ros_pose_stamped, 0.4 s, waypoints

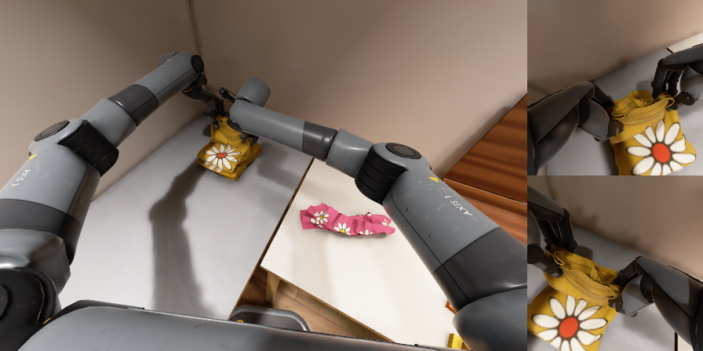R 665 134 902, -15 38 -91, 89 -35 -29, 3, tips 15 38 122, 24 58 125, 6 57 124, -13 52 121. L 710 235 921, -37 -20 -91, -89 35 29, 3, tips 17 -35 124, 24 -54 124, 6 -55 124, -13 -49 121. Base. Camera 126 8 1371, 62 7 -78, 11 -99 0
right_pose: {position: {x: 0.6654, y: 0.1336, z: 0.9017}, orientation: {x: -0.822, y: -0.530, z: -0.041, w: 0.204}}
right_gripper: {position: 0.0032}
right_thumb: {thumb_x: 0.0148, thumb_y: 0.0378, thumb_z: 0.1224}
right_index: {index_x: 0.0244, index_y: 0.0576, index_z: 0.1246}
right_middle: {middle_x: 0.0056, middle_y: 0.0574, middle_z: 0.1245}
right_ring: {ring_x: -0.0130, ring_y: 0.0523, ring_z: 0.1213}
left_pose: {position: {x: 0.7098, y: 0.2353, z: 0.9209}, orientation: {x: 0.571, y: -0.792, z: -0.027, w: 0.213}}
left_gripper: {position: 0.0030}
left_thumb: {thumb_x: 0.0175, thumb_y: -0.0348, thumb_z: 0.1235}
left_index: {index_x: 0.0241, index_y: -0.0540, index_z: 0.1244}
left_middle: {middle_x: 0.0056, middle_y: -0.0546, middle_z: 0.1245}
left_ring: {ring_x: -0.0127, ring_y: -0.0490, ring_z: 0.1208}
base: {forward: 0.0000, left: 0.0000, turn_left: 0.000}

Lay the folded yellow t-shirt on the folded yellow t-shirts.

right_pose: {position: {x: 0.6677, y: 0.1407, z: 0.8953}, orientation: {x: -0.819, y: -0.533, z: -0.037, w: 0.210}}
right_gripper: {position: 0.0000}
right_thumb: {thumb_x: 0.0182, thumb_y: 0.0509, thumb_z: 0.1179}
right_index: {index_x: 0.0236, index_y: 0.0492, index_z: 0.1217}
right_middle: {middle_x: 0.0056, middle_y: 0.0528, middle_z: 0.1225}
right_ring: {ring_x: -0.0131, ring_y: 0.0522, ring_z: 0.1213}
left_pose: {position: {x: 0.7128, y: 0.2422, z: 0.9151}, orientation: {x: 0.575, y: -0.789, z: -0.030, w: 0.214}}
left_gripper: {position: 0.0000}
left_thumb: {thumb_x: 0.0188, thumb_y: -0.0503, thumb_z: 0.1183}
left_index: {index_x: 0.0233, index_y: -0.0445, index_z: 0.1207}
left_middle: {middle_x: 0.0056, middle_y: -0.0516, middle_z: 0.1224}
left_ring: {ring_x: -0.0131, ring_y: -0.0498, ring_z: 0.1207}
